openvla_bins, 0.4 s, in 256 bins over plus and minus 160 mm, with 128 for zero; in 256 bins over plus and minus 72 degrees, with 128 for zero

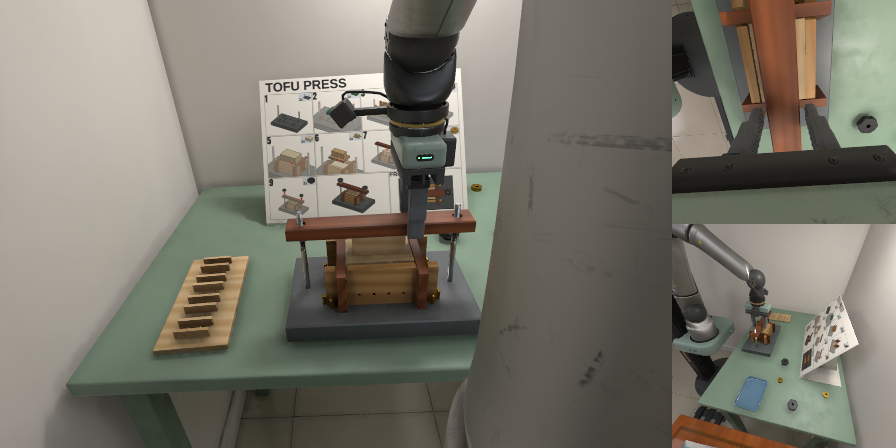R 102 -7 510, 6 86 50, 0 -50 86, 46. Base. Camera 1156, -6 -86 -50

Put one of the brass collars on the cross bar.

128 121 125 128 128 128 107 128 128 128
